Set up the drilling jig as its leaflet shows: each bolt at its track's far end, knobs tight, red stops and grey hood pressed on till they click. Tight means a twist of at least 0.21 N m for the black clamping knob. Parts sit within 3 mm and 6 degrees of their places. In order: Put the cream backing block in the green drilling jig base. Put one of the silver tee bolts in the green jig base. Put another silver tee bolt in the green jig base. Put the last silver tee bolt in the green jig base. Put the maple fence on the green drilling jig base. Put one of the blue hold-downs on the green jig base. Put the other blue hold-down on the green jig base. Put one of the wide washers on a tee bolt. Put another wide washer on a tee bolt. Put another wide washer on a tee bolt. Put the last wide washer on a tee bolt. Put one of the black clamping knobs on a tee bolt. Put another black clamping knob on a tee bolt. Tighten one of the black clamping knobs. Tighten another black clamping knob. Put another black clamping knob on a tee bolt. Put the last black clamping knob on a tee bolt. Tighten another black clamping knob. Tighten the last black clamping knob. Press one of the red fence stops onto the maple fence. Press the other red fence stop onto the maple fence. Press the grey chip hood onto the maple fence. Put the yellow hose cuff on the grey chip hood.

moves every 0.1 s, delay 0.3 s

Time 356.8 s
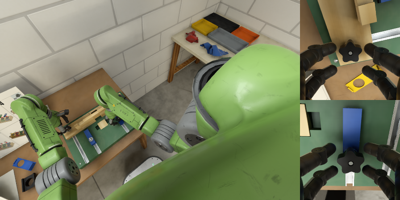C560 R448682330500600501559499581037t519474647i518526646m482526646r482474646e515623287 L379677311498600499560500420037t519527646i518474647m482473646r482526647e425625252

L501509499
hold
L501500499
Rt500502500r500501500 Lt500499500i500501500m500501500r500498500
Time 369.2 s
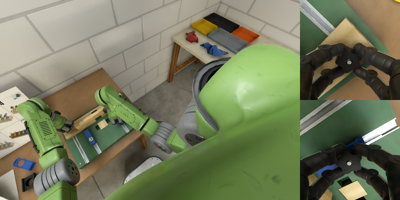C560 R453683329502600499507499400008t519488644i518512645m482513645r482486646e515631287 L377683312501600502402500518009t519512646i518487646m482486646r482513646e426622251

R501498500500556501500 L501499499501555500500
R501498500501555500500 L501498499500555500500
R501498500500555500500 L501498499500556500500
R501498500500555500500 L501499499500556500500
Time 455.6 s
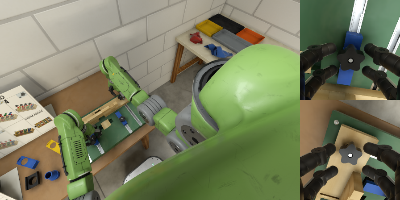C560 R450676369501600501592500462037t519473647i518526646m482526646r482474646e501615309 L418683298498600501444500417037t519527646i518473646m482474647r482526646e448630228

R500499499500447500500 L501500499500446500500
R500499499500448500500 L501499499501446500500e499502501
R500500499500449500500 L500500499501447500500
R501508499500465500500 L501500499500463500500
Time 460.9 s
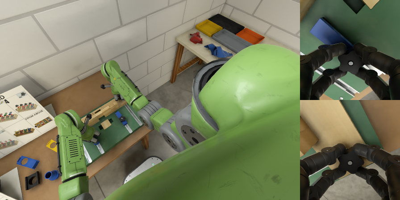C560 R447683367499600500486500599008t519487646i518511645m482513646r482486646e501627310 L420684299500600498597500475007t520511646i518487645m482489645r482513646e448614228

Rt500510496i500487495m500485493r500515493
Rt500504499i500495499m500494498r500506498 Lt499493496i500511495m500511494r500488494
Rt500499500i500501500m500501500r500499500 Lt499504499i500499499m500498499r500500498
Rm500501500r500499500 Lt499513501i500488501m500487501r500511501
Rt500499500i500502500m500502500r500499500 L501498500t499515501i500486501m500485501r500513501
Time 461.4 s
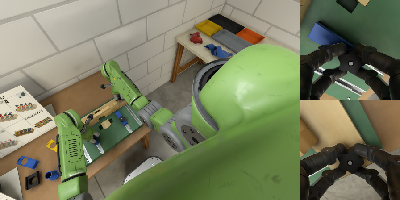C560 R447683367499600500486500599009t519487646i518512645m482513646r482486646e501627310 L419684299500600498596500472007t520511646i518487645m482489645r482513646e448614228

Rt500498500i500502500m500502500r500498500 Lt499514501i500487502m500487502r500513501
Rt500496500i500506500m500505500r500496500 Lt499510501i500494501m500494501r500510501
Rt500489500i500514501m500513500r500489500 Lt499504500r500505500
R500499500i500517501m500515500 Lt500499500r500499500
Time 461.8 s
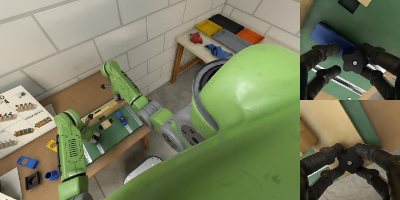C560 R447683367499600500485500599012t519485646i518513645m482515646r482484646e501627310 L419683299499600498596500473031t519524646i518477646m482477646r482523646e448614228

Ri500516501m500514500r500494500 Lt500497500
Ri500505501m500504500 Lt500497500r500497500
Ri500499501m500498501
hold
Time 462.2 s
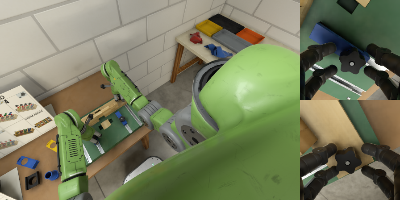C560 R447683367499600500485500599036t519474646i518526646m482527646r482474646e500627310 L419683299499600498596500473040t518529647i518473647m482474647r482529647e447614228

Ri500497500
R501499499t499500501m500499500
R501493499
R501487499
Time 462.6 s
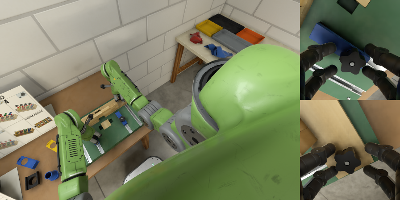C560 R447683367499600500485500599038t519474646i518527647m482527647r482474646e500627310 L419683299500600498596500473038t518527647i518473647m482474647r482527647e448614228

R501485498e499492501
R501488498500498500500 L501500499501499500500
R501492498500482500500 L501499499501483501500
R501496499500460500500 L501499499500462501500
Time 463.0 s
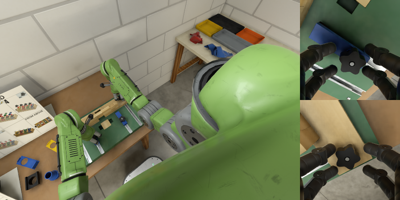C560 R447679367499600500485500599037t518474647i518527647m482527647r482474646e501626310 L419683299500600498596500473038t518527647i518473647m482474647r482527647e448614228

R501498499500447500500 L500499499500450500500
R500499500500445500500 L500500499500448500500
R500500499500445500500 L501500499500448500500
R500500499500444500500 L501500499500447500500e500503501
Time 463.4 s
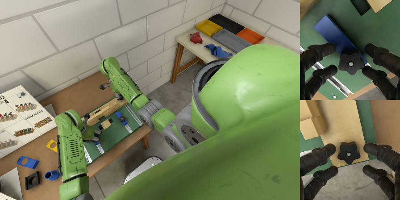C560 R448677366499600500441499581037t518474647i518527647m482527647r482474646e501624310 L419683300500600498598500518038t518527647i518473647m482474647r482526647e448616228

R501499499500444500500 L501499499500447500500
R501499499500444499500 L501499499500447500500
R501500499500444499500 L500499499500447500500
R500499499500444500500 L500500499500447500500
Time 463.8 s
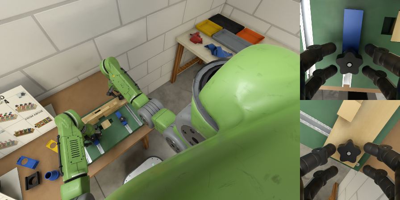C560 R449677365499600499403499522037t518474647i518527647m482527647r482474646e501623309 L419683300501600498566500575038t518527647i518473647m482474647r482526647e448618227

R501499499500445500500 L500500499500448500500
R501499499500445500500 L500500499500448500500
R501499499500444500500 L501500499500448500500
R500499500500444500500 L501500500500447500500
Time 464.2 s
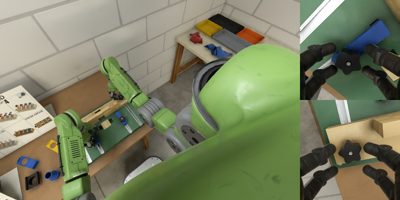C560 R450677365501600499417500444037t518474647i518527647m482527647r482474646e501621310 L418684300502600500494500600038t518527647i518473647m482474647r482526647e448621228

R500500499500444500500e499490501 L501499500500447500500
R500499499500444500500 L501499499500448500500
R501499499500444500500 L501499499500448500500
R501499499500445500500 L501499499500447500500
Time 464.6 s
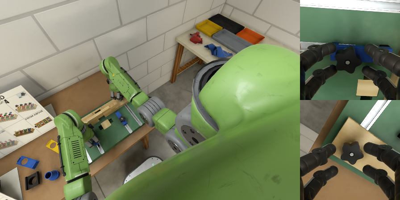C560 R451677367501600500494500400037t518474647i518527647m482527647r482474646e501617310 L417684299502600502420500560038t518527647i518473647m482474647r482526647e448625228

R500499499500445500500 L501500499500447500500
R500499499500444501500 L500500499500448500500
R500499499500444501500 L500500499499447500500e499502502
R501500499500444500500 L500499499500447500500
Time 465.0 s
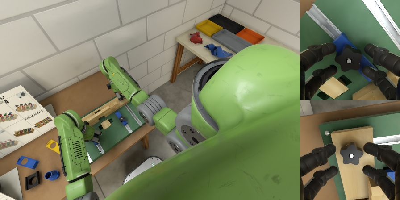C560 R451677368501600500561499421037t518474647i518527647m482527647r482474646e501615309 L417683299500600502400500497038t518527647i518473647m482474647r482526647e448627227

R501499498500444500500 L501499499500448500500
R501499498501444500500 L501499499500448500500
R501499499500445500500 L501500499500447500500
R501500500500445500500 L500499499500447500500
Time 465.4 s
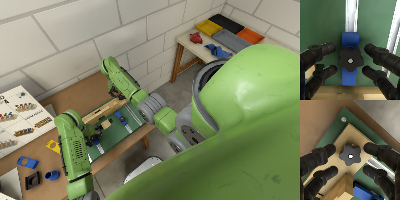C560 R449677369501600501600500491037t518474647i518527647m482527647r482474646e501612309 L418684298499600502430500428038t518527647i518473647m482474647r482526647e448629228

R500499500500444501500 L500499499500447500500
R500500499500445500500e499490501 L500499499500447500500
R500499499500463500500 L500500499500448500500
R501500499500484500500 L500499499501449500500
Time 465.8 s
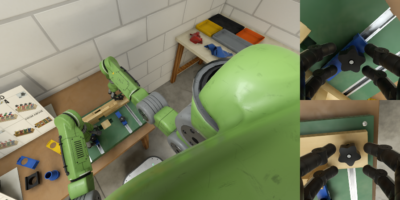C560 R448677368500600501575500566037t518474647i518527647m482527647r482474646e501610310 L419683298498600500500500400038t518527647i518473647m482474647r482526647e448631228

R501507499 L500499499500465500500
R500516499 L501500498500485500500
R500515499
R500508500
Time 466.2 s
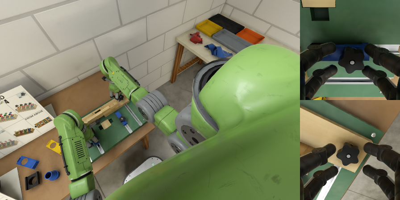C560 R447678368499600500539500592037t518474647i518527647m482527647r482474646e501608310 L419683298498600499570500429038t518527647i518473647m482474647r482526647e447634229

hold
L501499499
Rt501503500i500498500m500498500r500501500 Lt500498500i500502500m500502500r500498500
Rt501508500i500493500m500492500r500507500 Lt500493500i500507500m500507500r500493500
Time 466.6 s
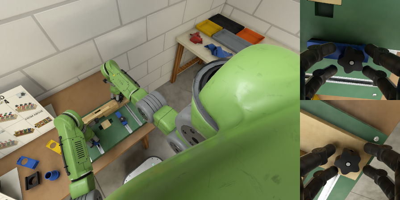C560 R447683368499600500540500592037t518474647i518527647m482527647r482474646e500609310 L419684298498600499572500431038t518527647i518473647m482474647r482526647e448634228

Rt500513500i500488500m500488500r500511500 Lt500488500i500512500m500512500r500488500
Rt500508500i500488500m500488500r500511500 Lt500488500i500512500m500512500r500488500
Rt500506500i500495500m500494500r500499500 Lt500497499i500504499m500505499r500496499
Rt500503499m500498499r500502499 Lt500494497i500509496m500510496r500491496
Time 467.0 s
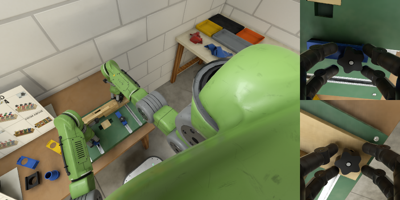C560 R447683368499600501540500592027t519479647i518523647m482522647r482477646e500609310 L420683298498600499572500430029t518522647i518477647m482477647r482523647e447634228

Rt500507497i500492497m500491496r500510497 Lt500490495i500516493m500517492r500484493
Rt500510495i500487494m500485493r500516494 Lt500488495i500517493m500518492r500482492
R501499499500502500500m500486494r500515495 L501499500500501500500t500488495r500482492
R501499499500519500500 L501499499500517500500i500515494r500483493
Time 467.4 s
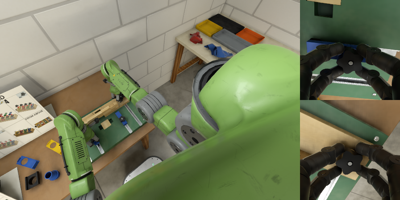C560 R447683368499600500540500592013t519486647i518515647m482516647r482480647e500609310 L420683298499600499572500430014t518515646i518485646m482485646r482515646e447634229

R501498499500540500500 L500499499500538500500
R501498499501552500500t499507498i500489496m500487495r500515495 L500499499501550500500m500516494
R501498499501555500500t499508497i500487495m500485494r500517494 L500498499501552500500e500492499
R500498499500556500500t499509496i500485494m500484493r500519493 L500498499500553500500
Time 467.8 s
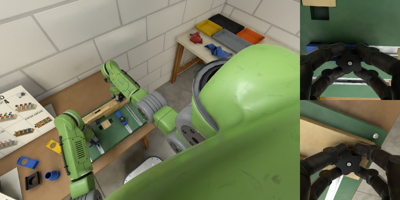C560 R448683368500600500564500577006t519490645i518512645m482513645r482482646e500610310 L420684298498600499551500414010t519513645i518487645m482487645r482513645e448634228

R500498500500556500500t499510495i500485493m500483492r500519492 L500499500500553501500
R500498500501555500500 L501499500500553500500
R500498500501555500500 L500499500500553500500
R499498500501556500500 L500499499500553500500
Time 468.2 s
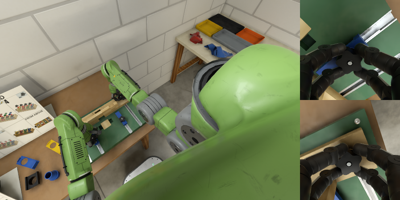C560 R449683369500600501599500517005t519491645i518512645m482513645r482483646e501613310 L419684297498600500486500401010t519513645i518487645m482487646r482514645e448631228

R499498500500556500500 L500499499501552500500
R499498500500556501500e499502501 L500499500501552500500
R499498501501556501500 L500499500500553500500
R499498501501556500500 L500499500500553501500t499489496i500516494m500516493r500482493
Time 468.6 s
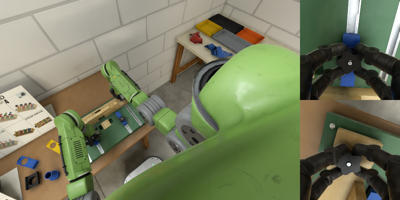C560 R451683368502600500573499432004t519491645i518511645m482512645r482483646e500617310 L418684298500600502416501446010t519513645i518487645m482488646r482514645e448629228

R499498501501555500500 L500499500500553501500e500491500
R499498501501555500500 L500499500500553500500
R499498502501556500500 L500499500500553500500
R500498502501556501500 L501499500501553500500
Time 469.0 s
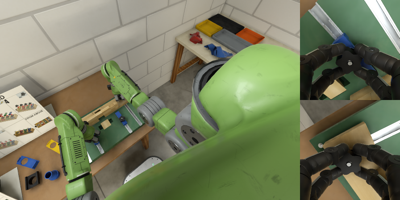C560 R451683367502600499501499400004t519492645i518512645m482513645r482484646e501618310 L417684299501600501402500520010t519513645i518487645m482487646r482513646e448626228

R500498502501556501500 L501499500501553500500
R500498502501556500500 L501499500500552500500
R500498502501556500500 L500500500500552500500
R500498502501556500500 L500500500501553500500
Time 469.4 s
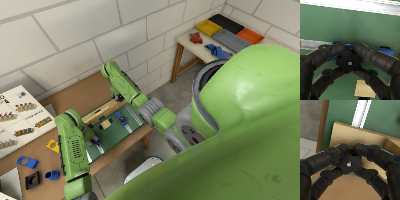C560 R451683366501600499435500424004t519492644i518511645m482513645r482484646e501620310 L418684300502600501437501577010t519513646i518487645m482487646r482513646e448624228

R501498502501556501500 L500499499501553500500
R501498502501555500500 L500499499500553500500
R501498501501555500500 L500499500500553501500e500490501
R501498501501556500500 L500499500501553501500
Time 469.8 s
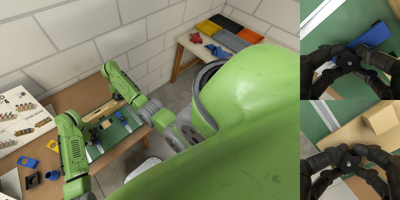C560 R449683365500600498400500505004t519492644i518511645m482513645r482484646e501623310 L418684300502600499518500598010t519513646i518487646m482487646r482513646e448621228

R501498501501556500500 L501499500501553500500
R501498501501556500500 L501499500501553500500
R501498501501554500500 L500499500500553500500
R501498500501537500500 L500499500500553500500
